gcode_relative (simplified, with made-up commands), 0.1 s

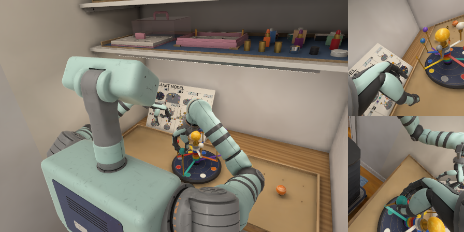R 378 36 196, -7 -17 -98, 8 98 -18, 18, tips 13 23 104, 20 54 105, 6 53 105. L 531 236 196, -9 -15 -98, -87 50 0, 32, tips 13 -9 105, 13 -69 105, 5 -36 63. Base. Camera -220 -345 737, 72 50 -48, 54 -84 -6

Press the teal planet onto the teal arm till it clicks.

T1 G91 G1 X0.0 Y0.0 Z0.0 A0.0 B0.0 C0.0 S3.3
